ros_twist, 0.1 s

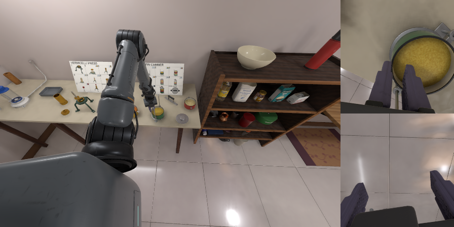R 573 -254 847, 0 0 -100, 0 -100 0, 94. L 129 698 871, 1 0 -100, 99 14 1, 19. Base. Head 80 52. Camera 173 74 1599, 11 61 -79, 98 -17 0

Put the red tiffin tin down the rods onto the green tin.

right_twist: {linear: {x: 0.000, y: 0.000, z: 0.000}, angular: {x: 0.00, y: 0.00, z: 0.00}}
right_gripper: {position: 0.094}
left_twist: {linear: {x: 0.141, y: 0.016, z: 0.160}, angular: {x: -0.02, y: 0.04, z: 0.13}}
left_gripper: {position: 0.019}
cmd_vel: {linear: {x: 0.000, y: 0.000}, angular: {z: 0.00}}
head: {pan: 0.00, tilt: 0.00}
